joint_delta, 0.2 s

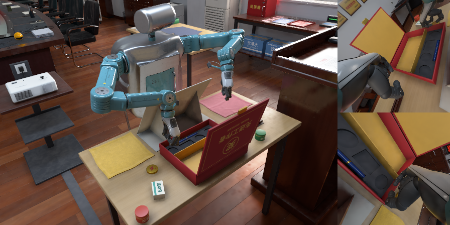R joints 94 43 -98 116 62 -88 73, 450 -198 87, -34 -21 -91, 94 -5 -34, 10, tips 18 29 106, 18 65 108, 6 43 74. L joints 108 57 -96 124 72 -58 39, 481 161 201, 0 0 -100, -82 57 0, 19, tips 17 -23 106, 17 -70 108, 6 -44 74. Torso joints 259. Base. Camera 1229 -755 854, -68 50 -53, 61 79 -5

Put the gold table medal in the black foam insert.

R504550486501468613347501t500500501i500500500m500500500 L498500499500498501500500t500500501i501500500m500500500 T501 B500500500
